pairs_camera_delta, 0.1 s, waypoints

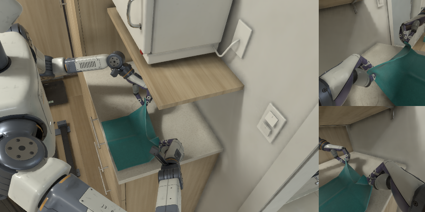R 10 152 1050, -47 -3 88, 71 -60 36, 0, tips 14 44 124, 22 50 126, 3 49 127, -13 47 122, -27 49 109. L -70 -15 1201, 7 91 42, -99 0 15, 0, tips 16 -43 122, 21 -58 125, 4 -56 124, -12 -53 122, -28 -56 110. Base. Camera 1778, 8 -68 -73

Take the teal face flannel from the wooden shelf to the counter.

R: position x=+28 y=+8 z=+26 rotation rx=-3.0 ry=-2.6 rz=+2.8 thumb thumb_x=+2 thumb_y=+18 thumb_z=-8 index index_x=-2 index_y=-10 index_z=-5 middle middle_x=+2 middle_y=-8 middle_z=-4 little little_x=+0 little_y=+0 little_z=+0 | L: position x=+27 y=+7 z=+26 rotation rx=-0.3 ry=-0.9 rz=+0.3 thumb thumb_x=+0 thumb_y=-9 thumb_z=-3 index index_x=+0 index_y=+9 index_z=-3 middle middle_x=+0 middle_y=+1 middle_z=+0 ring ring_x=+0 ring_y=-1 ring_z=+0 little little_x=+0 little_y=+0 little_z=+0 | base forward=+0 left=+0 turn_left=+0.0
